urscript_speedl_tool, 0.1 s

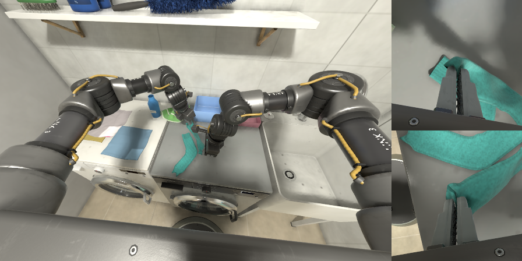R 43 527 314, -25 97 8, 8 -6 99, 4. L -37 528 503, 23 96 15, 73 -7 -68, 4. Base. Head 5 50. Camera 947, 0 77 64, 100 0 0

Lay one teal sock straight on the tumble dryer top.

speedl(in_tool([0.000, 0.000, 0.000, 0.00, 0.00, 0.00]), a=5) # right
rq_move(243) # right
speedl(in_tool([0.000, 0.000, 0.000, 0.00, 0.00, 0.00]), a=5) # left
rq_move(243) # left
set_base([0.000, 0.000, 0.34])
set_head([0.00, 0.00])
